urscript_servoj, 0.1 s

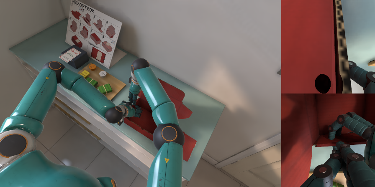R joints 119 6 -80 40 101 -86 -124, 543 148 929, 0 5 -100, -100 -4 0, 0, tips 0 21 143, 12 23 157, -12 23 157. L joints 93 59 -87 125 31 -81 11, 532 144 855, 69 5 -72, -5 100 2, 7, tips 0 11 129, 12 -16 129, -12 -11 130. Torso joints 430. Base. Camera 158 -110 1645, 49 29 -82, 59 -80 7
servoj([2.0807, 0.1078, -1.4019, 0.6961, 1.7558, -1.5083, -2.1676]) # right
rq_move(255) # right
set_thumb([0.000, 0.021, 0.143]) # right
set_index([0.012, 0.023, 0.157]) # right
set_middle([-0.012, 0.023, 0.157]) # right
servoj([1.6149, 1.0294, -1.5099, 2.1886, 0.5459, -1.4140, 0.1948]) # left
rq_move(240) # left
set_thumb([0.000, 0.011, 0.129]) # left
set_index([0.012, -0.016, 0.129]) # left
set_middle([-0.012, -0.011, 0.130]) # left
set_torso([0.430])
set_base([0.000, 0.000, 0.0000])

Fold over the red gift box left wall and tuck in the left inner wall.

servoj([2.0791, 0.1026, -1.4019, 0.6880, 1.7547, -1.5060, -2.1711]) # right
set_thumb([0.000, 0.037, 0.133]) # right
set_index([0.012, 0.010, 0.155]) # right
set_middle([-0.012, 0.010, 0.155]) # right
servoj([1.6140, 1.0292, -1.5102, 2.1874, 0.5447, -1.4123, 0.1954]) # left
rq_move(255) # left
set_thumb([0.000, 0.008, 0.128]) # left
set_index([0.012, -0.015, 0.129]) # left
set_middle([-0.012, -0.008, 0.129]) # left
set_base([0.000, 0.000, -0.0004])
